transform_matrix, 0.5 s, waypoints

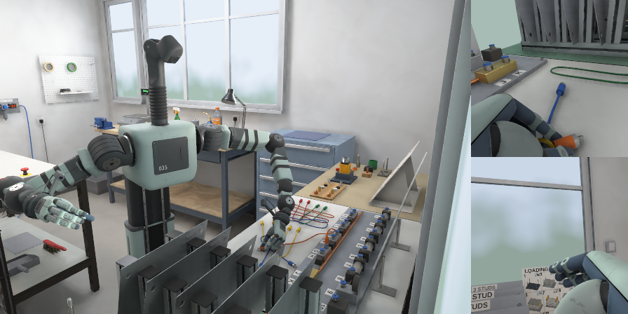R 446 -390 322, 56 72 -41, 81 -37 45, 81, tips 13 -10 103, 18 89 104, 3 90 105, -11 90 102. L 416 203 11, -24 -65 -72, -92 38 -3, 2, tips 15 -27 105, 13 -48 106, 5 -37 55, -9 -34 50. Base. Camera 1183 -559 632, -75 61 -25, 64 77 -1
right matrix: -0.175 0.810 0.560 0.446 0.583 -0.373 0.721 -0.390 0.793 0.453 -0.407 0.322; gripper: 0.081; thumb: 0.013 -0.010 0.103; index: 0.018 0.089 0.104; middle: 0.003 0.090 0.105; ring: -0.011 0.090 0.102
left matrix: -0.295 -0.924 -0.243 0.416 -0.662 0.381 -0.646 0.203 0.689 -0.029 -0.724 0.011; gripper: 0.002; thumb: 0.015 -0.027 0.105; index: 0.013 -0.048 0.106; middle: 0.005 -0.037 0.055; ring: -0.009 -0.034 0.050
base: 0.000 0.000 0.000

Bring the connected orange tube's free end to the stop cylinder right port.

right matrix: -0.174 0.810 0.560 0.447 0.583 -0.373 0.722 -0.390 0.793 0.452 -0.407 0.321
left matrix: -0.289 -0.925 -0.248 0.416 -0.667 0.380 -0.641 0.204 0.687 -0.020 -0.726 0.023; gripper: 0.000; thumb: 0.015 -0.048 0.098; index: 0.018 -0.027 0.098; middle: 0.005 -0.038 0.053; ring: -0.009 -0.036 0.047
